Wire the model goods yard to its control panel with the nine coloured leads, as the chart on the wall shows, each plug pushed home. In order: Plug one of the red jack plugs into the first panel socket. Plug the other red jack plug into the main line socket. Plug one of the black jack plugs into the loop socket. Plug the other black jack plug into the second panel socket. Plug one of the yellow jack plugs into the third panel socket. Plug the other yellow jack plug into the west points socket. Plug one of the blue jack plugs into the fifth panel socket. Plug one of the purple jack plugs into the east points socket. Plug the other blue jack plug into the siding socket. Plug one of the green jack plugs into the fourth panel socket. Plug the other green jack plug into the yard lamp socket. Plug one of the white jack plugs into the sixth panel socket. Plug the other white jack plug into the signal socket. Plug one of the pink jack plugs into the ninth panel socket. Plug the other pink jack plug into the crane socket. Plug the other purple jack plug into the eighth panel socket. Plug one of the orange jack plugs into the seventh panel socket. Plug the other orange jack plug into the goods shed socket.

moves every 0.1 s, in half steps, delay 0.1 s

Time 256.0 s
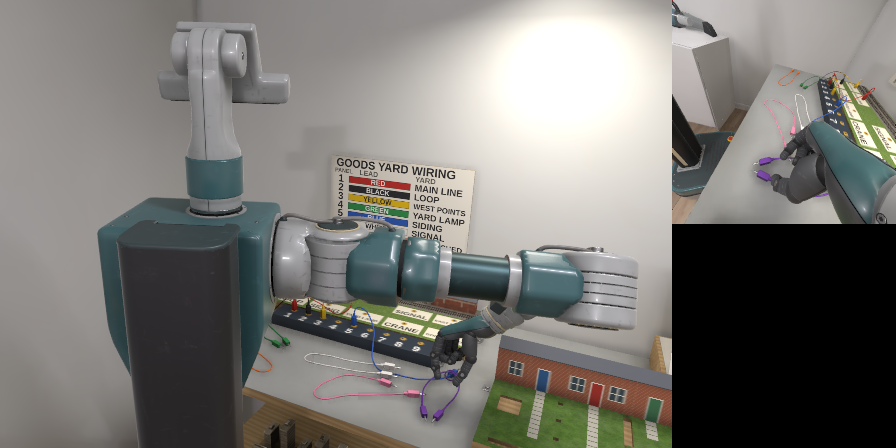C517 R556647471476592470421500562013t515527624i515566625m506543574r490540566l479539559e581567401

R497512499
R499504498
hold
hold
hold
R494508496
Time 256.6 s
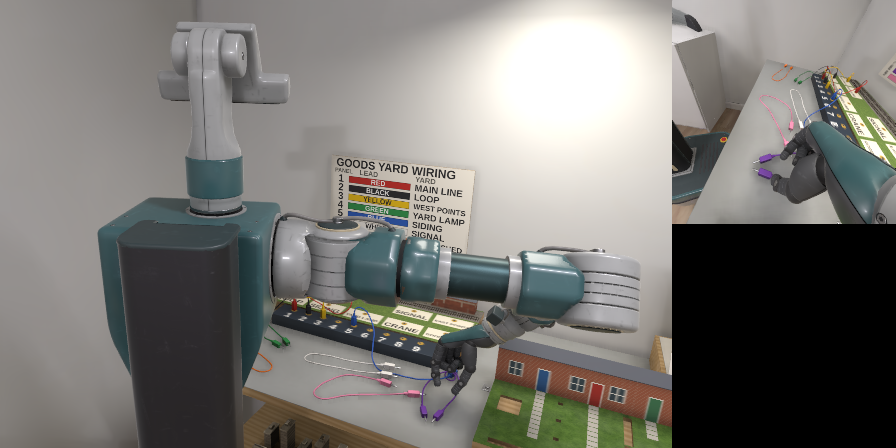C517 R555650470475593472425500566013t515527624i515566625m506543574r490540566l479539559e580566400

R488520492500498500500
R484534487500494500500
R483544485500494500500
R488544485499496498500
R492538490
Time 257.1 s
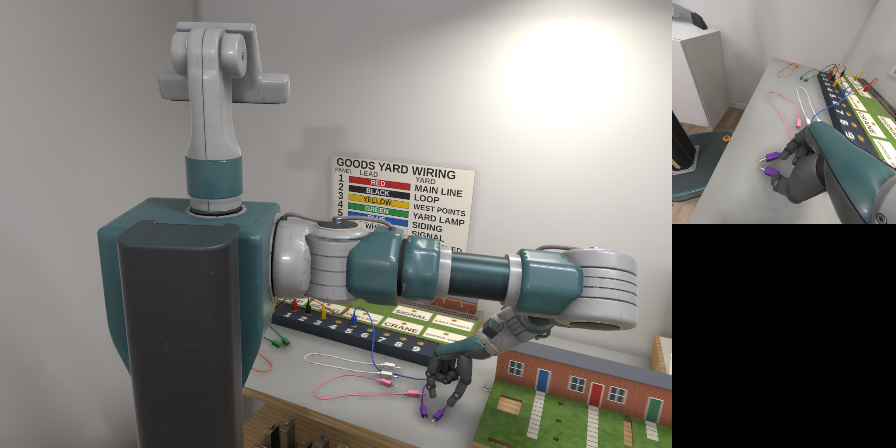C517 R553657468476593471423500564013t515527624i515566625m506543574r490540566l479539559e581567403

R494524496502498499500
R496512500
R497504499
hold
hold
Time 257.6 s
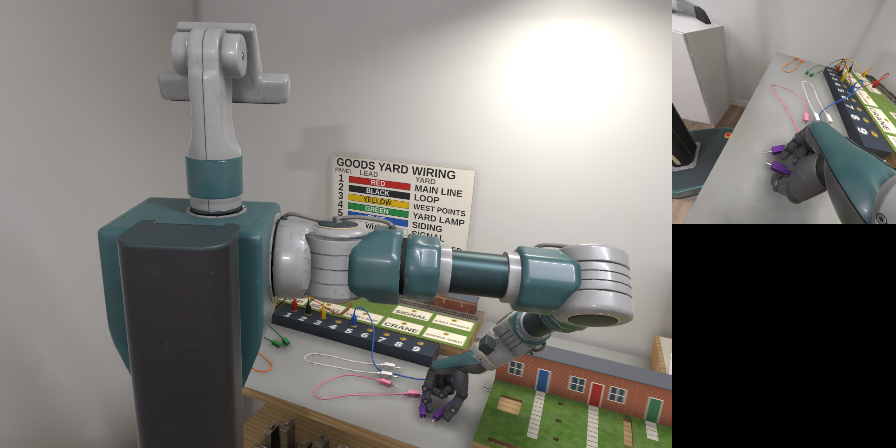C517 R552663467477593471422500562013t515527624i515566625m506543574r490540566l479539559e582567406

R497500499t500502500i500498500
R498502501t500505500i500496500
Ri500496500
Rt500504500i501495500
Rt500504500i501495500
Rt499504500i500495500
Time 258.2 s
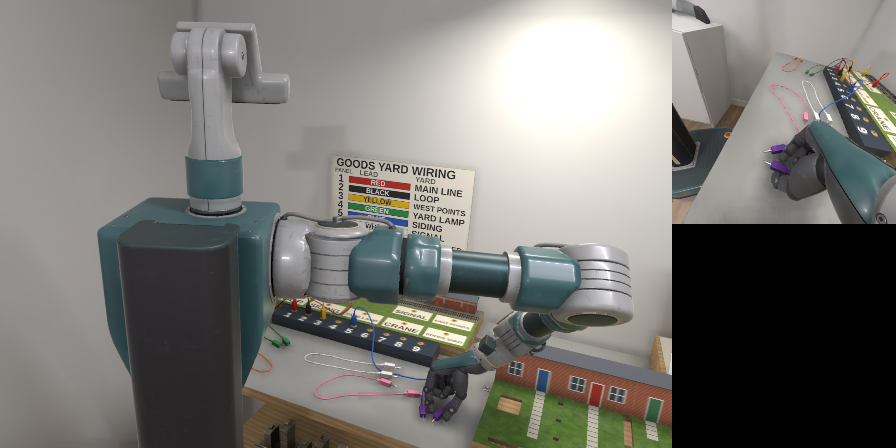C517 R552663467477593471422500562007t516531624i515562625m506543574r490540566l479539559e582567406

Rt499505500i500495500
Rt499505500i500495500
R497502499t499503500i500499500
Rt500510497i501492497m500500499r500500499l500500499
Rt501518493i503484493m500500497r500500497l501500497
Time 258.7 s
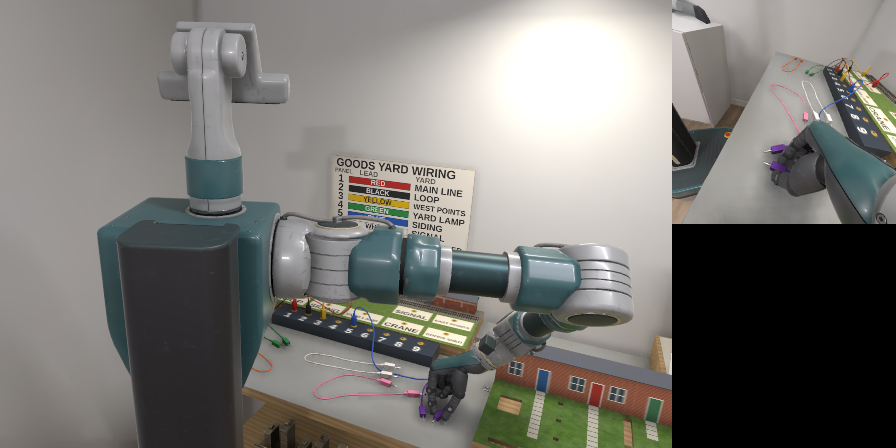C517 R552663467477593471422500562003t516533625i516557626m506543574r490540566l479539559e582567406

Rt501523491i504479491
Rm500500497r500500497l501501497
Rm500500497r500500497l501500498
Rm500500497l500500498
Rm500500497r500500497l500500498
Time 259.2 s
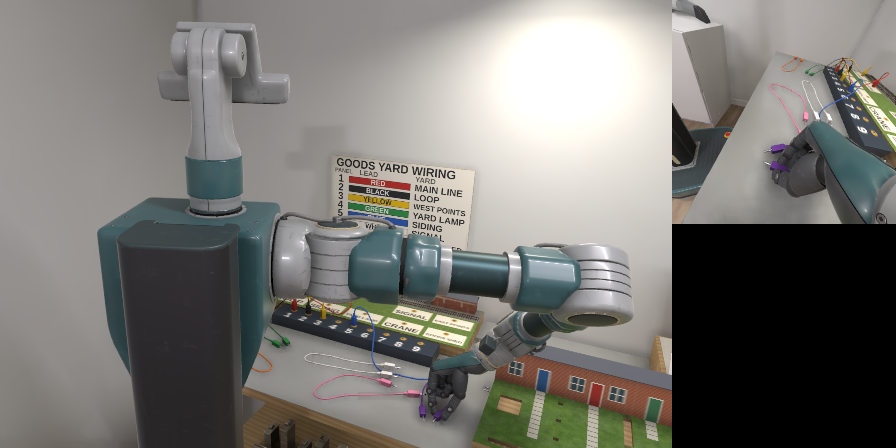C517 R552663467477593471422500562000t516535625i516556625m506544571r490540562l479540556e582567406

R497500499
R497492497m500500497r500501497l500501498
R495480498
R488456503500502500500t501516495i502486495m500500497l500501498e493504471
R478434509500504500500t501510497i502491497m500500497r499501498
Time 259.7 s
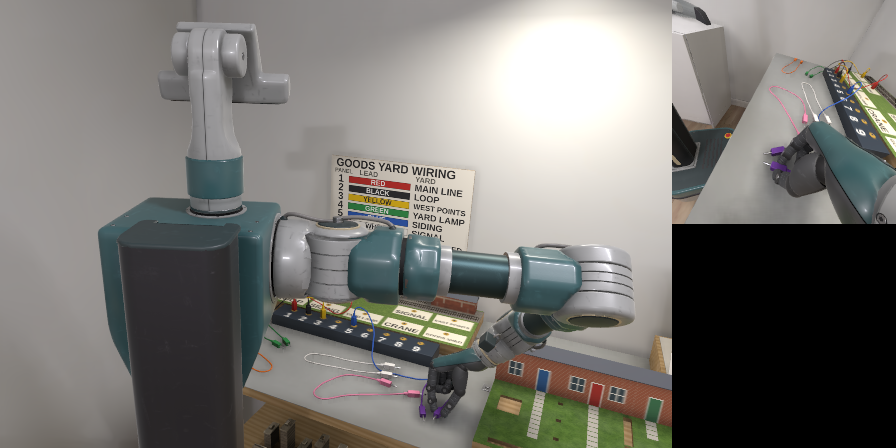C517 R552661467477593471422500562000t515535624i516556625m506544566r490541558l479541552e581567405

R459416521500506500500l500501499
R441404530500508500500m500501498r500501499l500501499
R430396534500512500500r500502499
R427394533500514500500
R425394534500512500500t501512496i501487495
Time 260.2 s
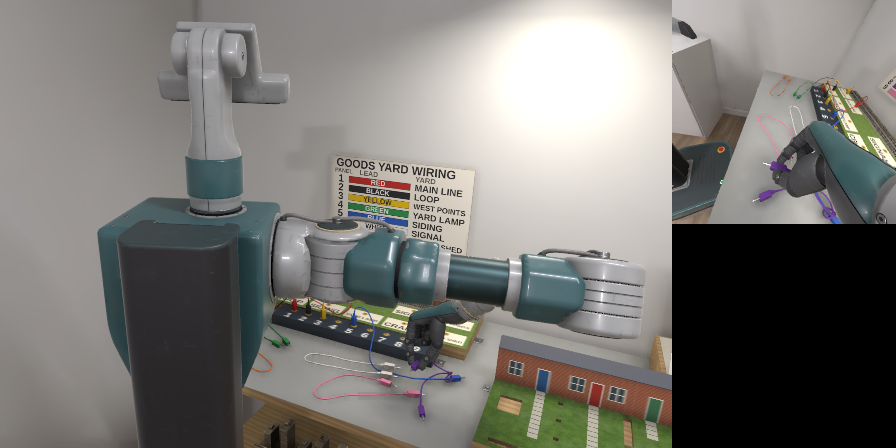C517 R538636474475593473427500569001t515535624i517557626m506545563r490543556l478542551e580566396

R426392536500512500500t502510497i501490496e503506512
R425390538500512500500t502512496i502488495e507508529
R423388539500514500500t502515495i502486495
R422390537500514500500t502517494i502484494
R421390535501514502500t502519493i503482492
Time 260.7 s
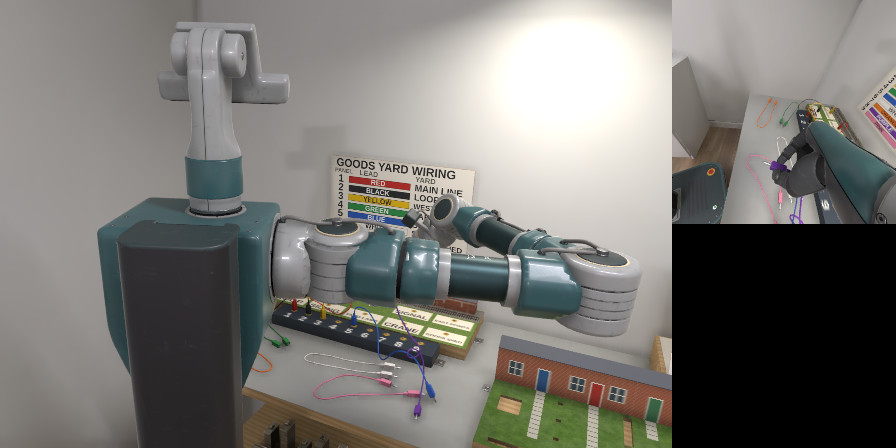C517 R519607484473593477436501577001t516535624i516557625m506545563r490543556l478542551e581567402

R423392533501512502500t502521492i504480491
R423392533500512500500i504479491
R423390534500514500500t503522492
R425388534500514500500e488454599
R436388529500512500500
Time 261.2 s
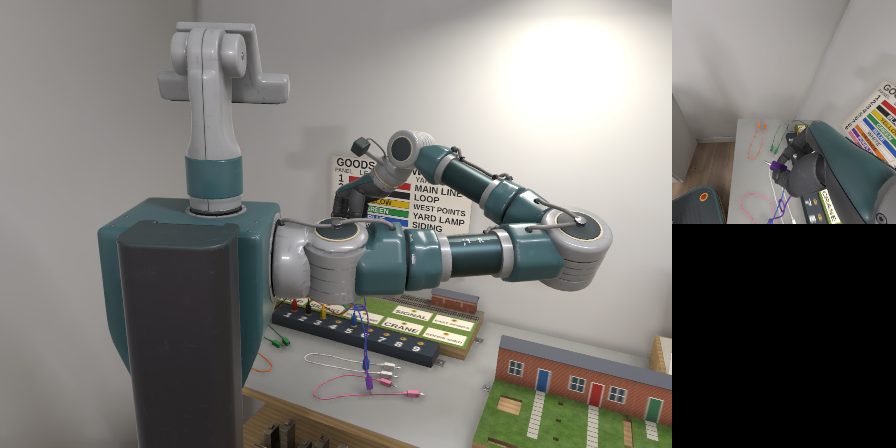C517 R499577494471594481445500584000t516535624i516556625m506545563r490543556l478542551e582561426

R450390522502512499500t502518494i503482493
R469398510502512499500t501511497i502488496
R485408500500512500500t501509497i502490496
R494430496500508500500
R497454497500506500500
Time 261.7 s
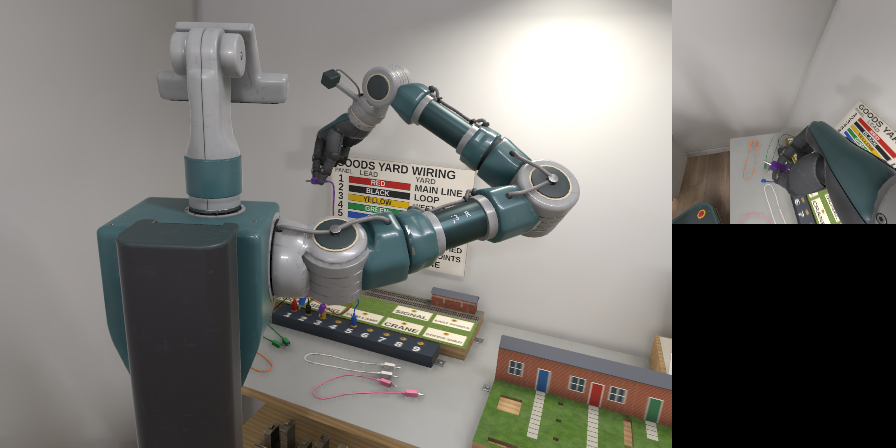C517 R490551498470594484455500589001t516535625i516557625m506545563r490543556l478542551e576548445

R497478497
hold
hold
hold
hold
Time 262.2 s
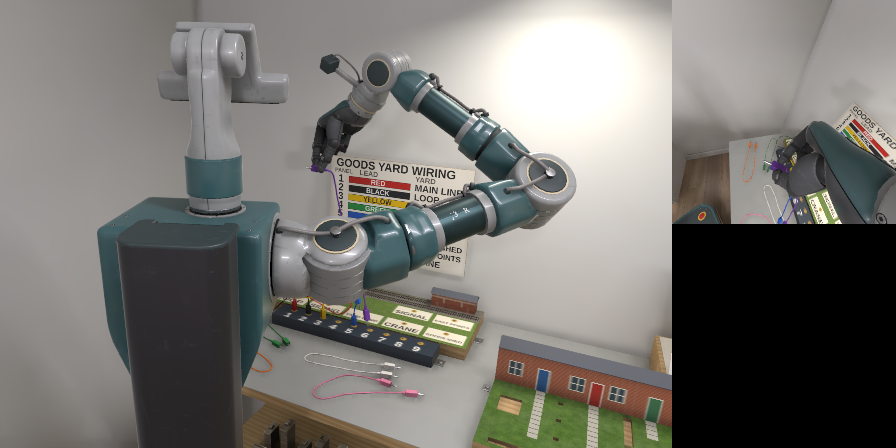C517 R490547498469594485456500590001t516534624i516557625m506545563r490543556l478542551e575545446

hold
R497500497
hold
hold
hold
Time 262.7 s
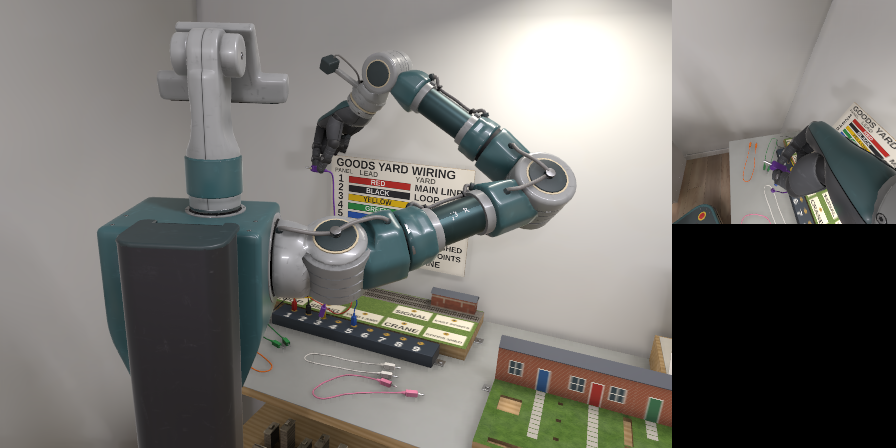C517 R490547498469594485456500590001t516534624i516556625m506545563r490543556l478542551e575545446

hold
Rt503513496i502488496
Rt503514496
Ri502487496
hold
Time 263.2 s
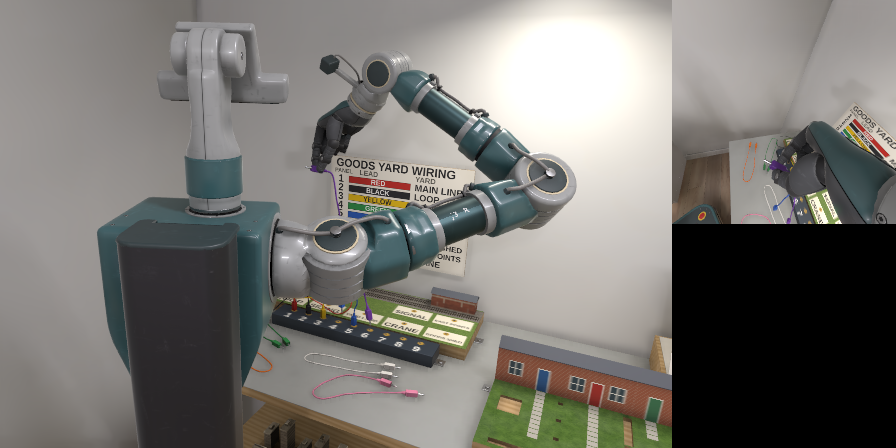C517 R490547498469594485456500590001t517535624i517557626m506545563r490543556l478542551e575545446

hold
hold
hold
hold
hold
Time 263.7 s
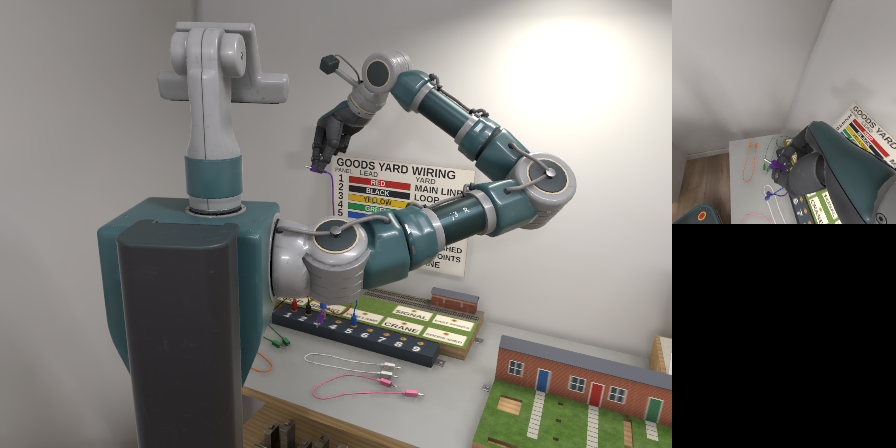C517 R490547498469594485456500590001t517535625i516557626m506545563r490543556l478542551e575545446

hold
hold
hold
hold
hold
